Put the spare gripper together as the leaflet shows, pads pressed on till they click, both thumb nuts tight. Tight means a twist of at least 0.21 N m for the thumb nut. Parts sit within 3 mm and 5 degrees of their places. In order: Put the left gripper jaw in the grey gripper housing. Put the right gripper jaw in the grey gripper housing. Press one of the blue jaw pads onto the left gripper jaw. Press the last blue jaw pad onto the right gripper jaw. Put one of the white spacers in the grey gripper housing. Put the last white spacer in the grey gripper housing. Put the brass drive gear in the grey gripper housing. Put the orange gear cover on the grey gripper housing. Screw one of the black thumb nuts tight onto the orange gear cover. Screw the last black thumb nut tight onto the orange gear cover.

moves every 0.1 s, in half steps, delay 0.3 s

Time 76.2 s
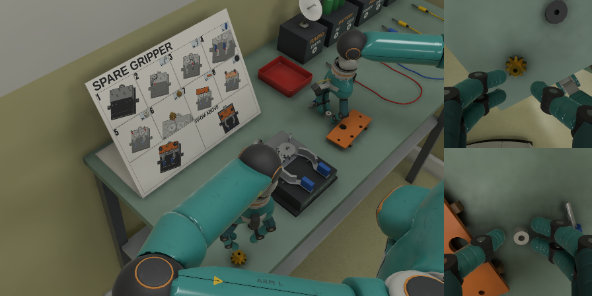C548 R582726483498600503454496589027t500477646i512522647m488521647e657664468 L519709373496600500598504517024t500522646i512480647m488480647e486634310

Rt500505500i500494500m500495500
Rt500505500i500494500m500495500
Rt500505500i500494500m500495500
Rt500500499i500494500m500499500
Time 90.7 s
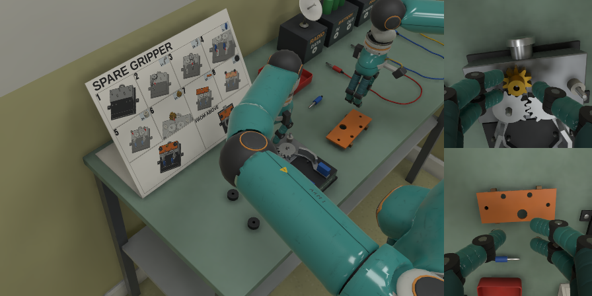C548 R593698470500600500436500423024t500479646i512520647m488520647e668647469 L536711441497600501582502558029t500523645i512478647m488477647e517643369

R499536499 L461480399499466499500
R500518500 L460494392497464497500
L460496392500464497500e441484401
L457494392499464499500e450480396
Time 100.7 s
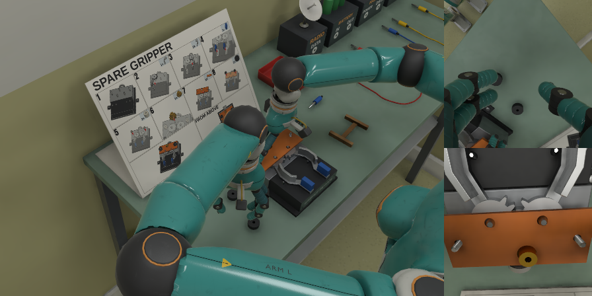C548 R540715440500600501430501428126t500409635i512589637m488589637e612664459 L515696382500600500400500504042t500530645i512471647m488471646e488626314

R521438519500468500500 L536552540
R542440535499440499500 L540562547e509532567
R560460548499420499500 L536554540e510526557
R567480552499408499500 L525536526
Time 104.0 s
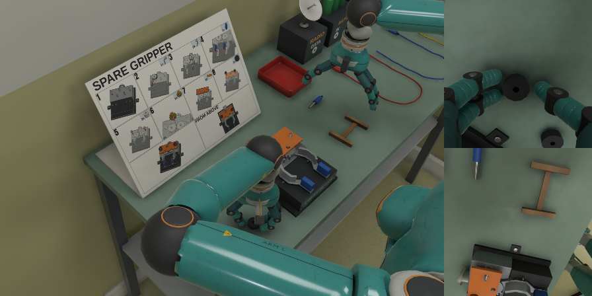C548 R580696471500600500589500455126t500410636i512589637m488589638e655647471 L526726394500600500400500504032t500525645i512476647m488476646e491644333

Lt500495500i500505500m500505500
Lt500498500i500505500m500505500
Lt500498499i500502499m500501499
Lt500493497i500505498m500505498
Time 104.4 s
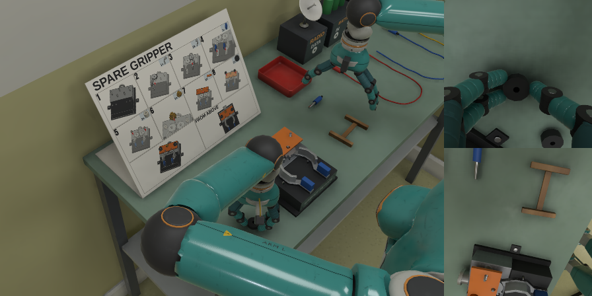C548 R580696471500600500589500455126t500410636i512589637m488589638e655647471 L526726394500600500400500504021t500519646i512482647m488481647e491644333

Lt500487495i500508496m500508497
Lt500487495i500510496m500509497
Lm500509497
hold
hold
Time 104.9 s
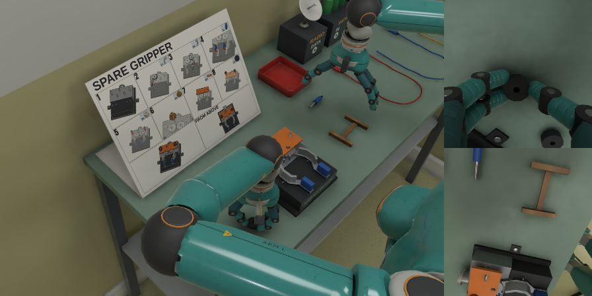C548 R580696471500600500589500455126t500410636i512589637m488589638e655647471 L526726394500600500400500504018t500518645i512483647m488482646e491644333

L500478500
L501454501500498500500
L501434516500488500500
L504426533500474500500
L506428558500456500500e518462541
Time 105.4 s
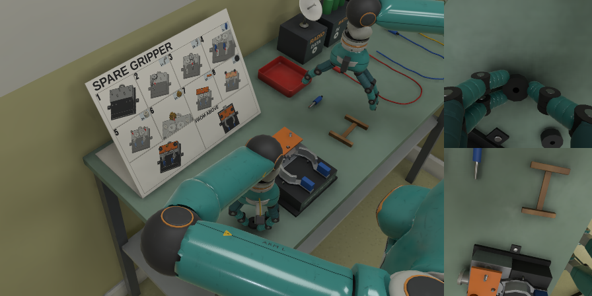C548 R580696471500600500589500455126t500410636i512589637m488589638e655647471 L526726394500600500400500504018t500517645i512483646m488483646e491643333

L507440579499444499500e527468560
L508452595499436499500
L509466599500434500500
L510488594501442501500
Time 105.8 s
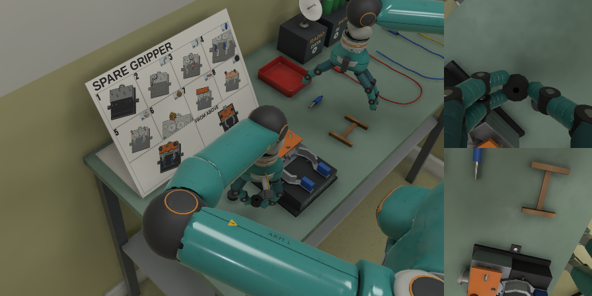C548 R580696471500600500589500455126t500410636i512589637m488589638e655647471 L527711399499600500400500490018t500517645i512483646m488483646e492635337

L507508582501452501500
L503520555501468501500
L502526528501484501500
L501518510501494501500
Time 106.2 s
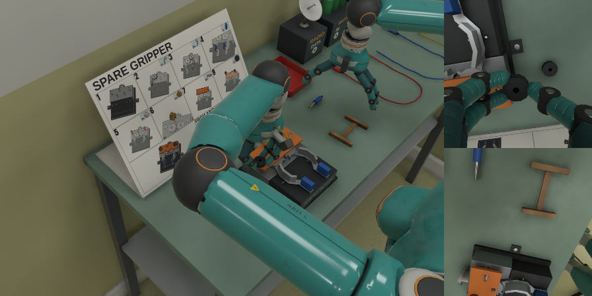C548 R580696471500600500589500455126t500410636i512589637m488589638e654647471 L529702422500600500419500442017t500517645i512483646m488483646e502633353

hold
hold
L499500499501500499500
hold
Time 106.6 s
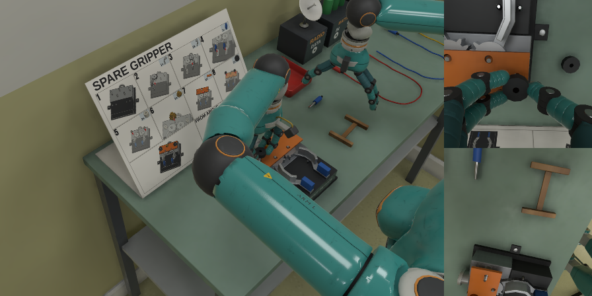C548 R580696471500600500589500455126t500410636i512589637m488589638e654647471 L530707430500600499429499429017t500517645i512483646m488483646e507636360

hold
L500504497
L500508494503500500500
L500512497
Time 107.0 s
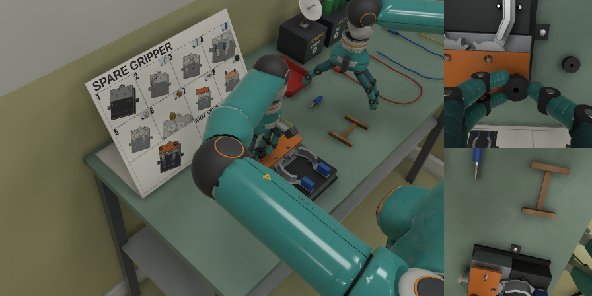C548 R580696471500600500589500455126t500410636i512589637m488589638e655647471 L530707430500600500429500429017t500517645i512483646m488483646e506636360

L499514499
L499512501
hold
hold
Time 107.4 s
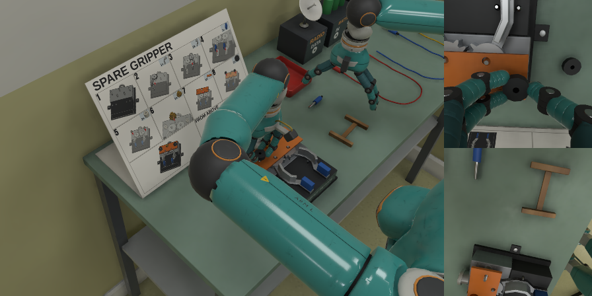C548 R580696471500600500589500455126t500410636i512589637m488589638e655647471 L530708429500600502429501429017t500517645i512483646m488483646e506637359

hold
L499500501499502501500
L499502501497506500500
L499502501497514500500
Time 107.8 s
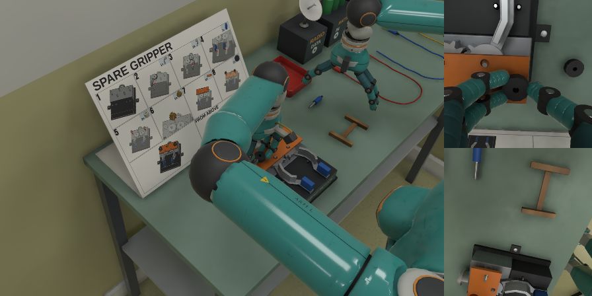C548 R580696471500600500589500455126t500410636i512589637m488589638e655647471 L530710429500600501429501429017t500517645i512483646m488483646e506638359

L499500501500522500500
L499500501500534500500
L499500501500552500500
L499500501500580500500
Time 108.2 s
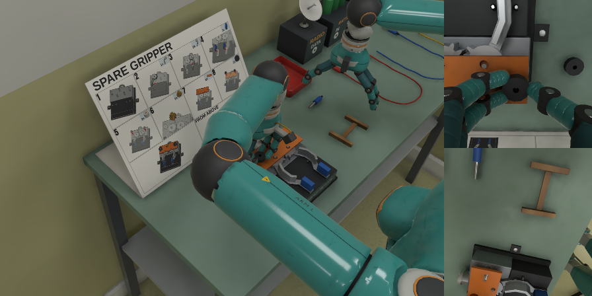C548 R580696471500600500589500455126t500410636i512589637m488589638e655647471 L530710429500600500427500432017t500517645i512483646m488483646e506638360

L500500503500604500500
L500500503500616500500
L500500503501620501500
L501500501501620501500
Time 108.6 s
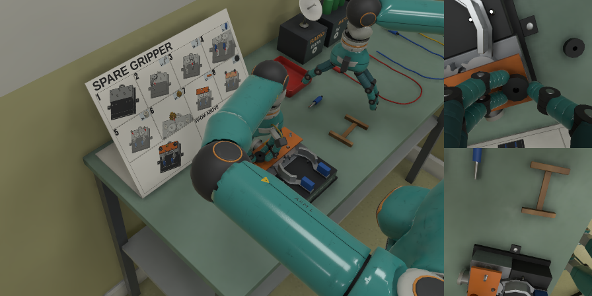C548 R580696471500600500589500455126t500410636i512589637m488589638e655647471 L530710429500600500405500468017t500517645i512483646m488483646e506639359

L501500501500618500500
L501500501500618500500
L503500500500620500500
L503500500500618500500
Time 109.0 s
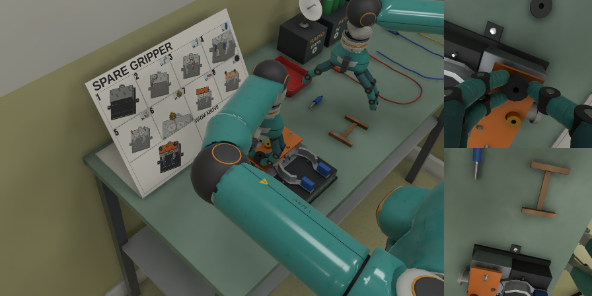C548 R580696471500600500589500455126t500410636i512589637m488589638e655647471 L530710430500600500415500552017t500517645i512483646m488483646e506640360

L501502499500618500500
L501502499501618501500
L501500499501618501500
L500500497500618500500
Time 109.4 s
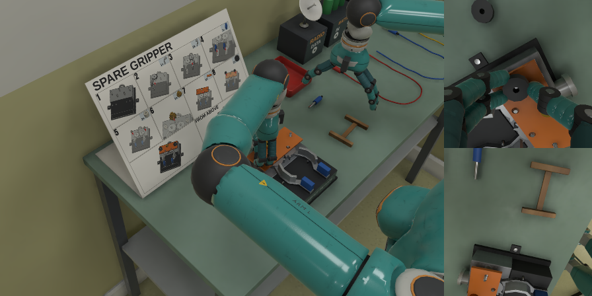C548 R580696471500600500589500455126t500410636i512589637m488589638e655647471 L530710430500600500487500599017t500517645i512483646m488483646e506641360

L500500497500620500500
L500500497500618500500
L500502497500618500500
L500500497500618500500
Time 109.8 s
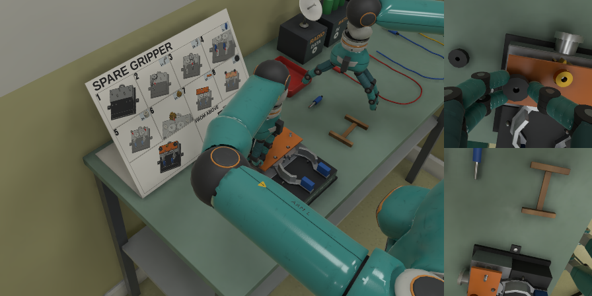C548 R580696471500600500589500455126t500410636i512589637m488589638e655647471 L530710430500600500569500573017t500518645i512483646m488483646e506642360

L499500496500618500500
L499500496500618500500
L497500497500618500500
L497500497500620500500
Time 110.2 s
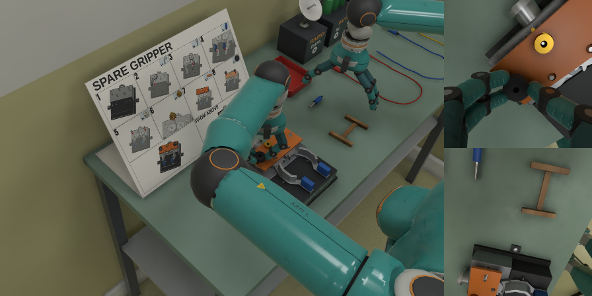C548 R580696471500600500589500455126t500410636i512589637m488589638e655647471 L531710430500600500600500492017t500517645i512483646m488483646e506642359

L497500497500618500500e500494500
L496500499500618500500
L496500499500610500500
L497500500500570500500
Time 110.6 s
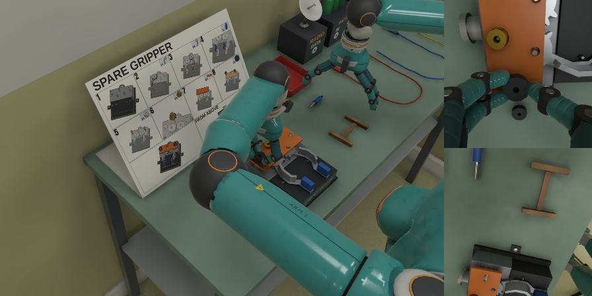C548 R580696471500600500589500455126t500410636i512589637m488589638e655647471 L530710429500600500556500417017t500517645i512483646m488483646e506643359

hold
hold
hold
L499498499500498500500t500494498i500505499m500505499
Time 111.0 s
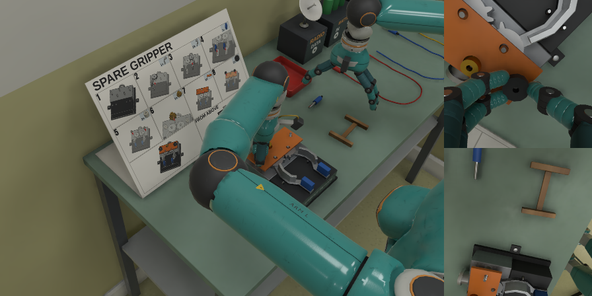C548 R580696471500600500589500455126t500410636i512589637m488589638e655647471 L530710429500600500487500401017t500517645i512483646m488483646e506643359

L499496499500494500500t500499500i500501500m500501500
L499496499500486500500t500502500i500499500m500499500
L499498499500472500500t500503500i500498500m500498500
L500498500500436500500t500504499i500497499m500497499
